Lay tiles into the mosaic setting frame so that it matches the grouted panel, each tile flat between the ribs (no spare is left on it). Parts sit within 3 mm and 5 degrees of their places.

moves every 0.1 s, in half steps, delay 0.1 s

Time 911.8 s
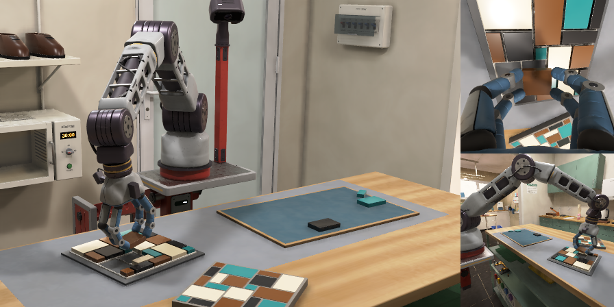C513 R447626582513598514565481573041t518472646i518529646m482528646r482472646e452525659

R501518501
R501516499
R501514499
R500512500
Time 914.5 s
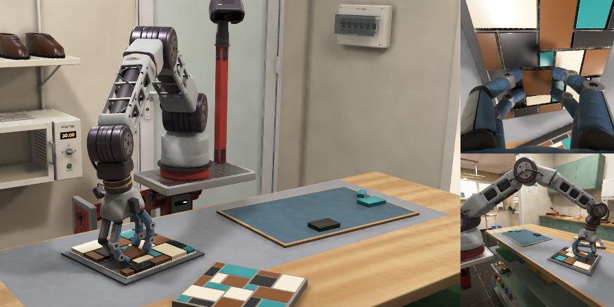C513 R447633582512598514565481574043t518471646i518530646m482529647r482471646e451529657

Rt500499500i500501500m500501500r500499500
Ri500501500m500501500
Rt500495500i500504500m500504500r500496500
Rt500496500
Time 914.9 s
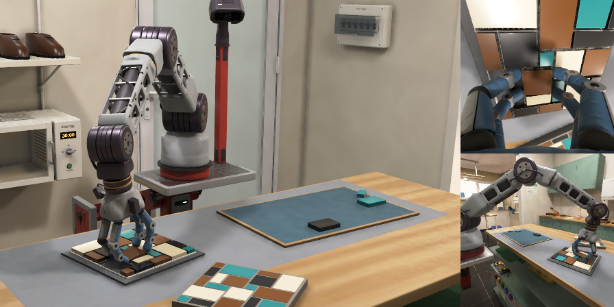C513 R447633582512598514565481574045t518470646i518531646m482531647r482470646e451529657

hold
Rm500502500r500498500
Rt500499500
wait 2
R500490500t500498500i500502500m500502500r500497500
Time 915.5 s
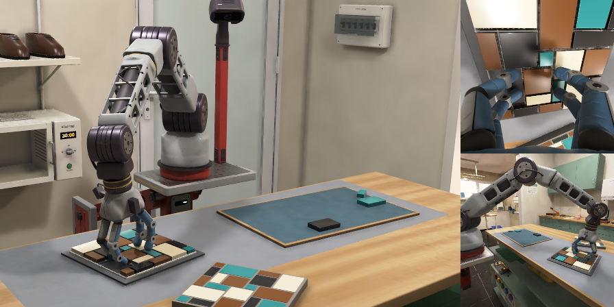C513 R447633582512598514565481574053t518465646i518534646m482535647r482466646e451529657

R500480500
R501466501
R503458503500502500500
R517452512500506500500
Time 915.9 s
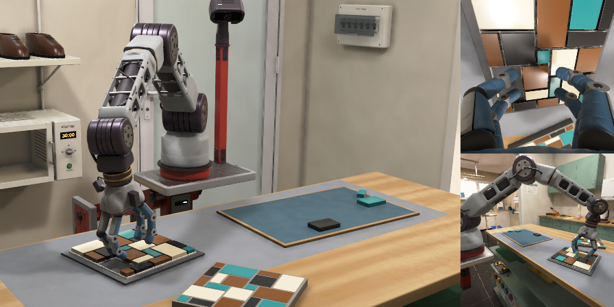C513 R447628582512598514565482574056t518464646i518536646m482536646r482463646e451527658

R535456525500512500500
R558470541500518500500
R575490553500524500500
R583500556501528501500
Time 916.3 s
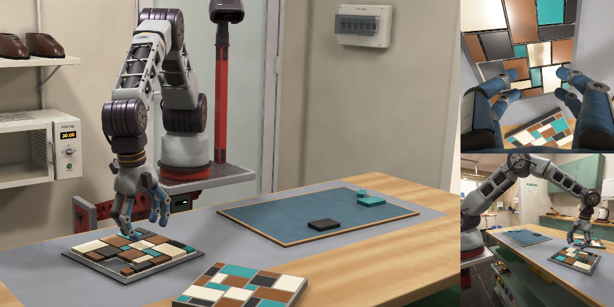C513 R456621589514598512572482567057t518464646i518536646m482536646r482463646e455518664

R583500559500528503500
R584500561499528501500
R584498561499528501500
R584500558499528501500
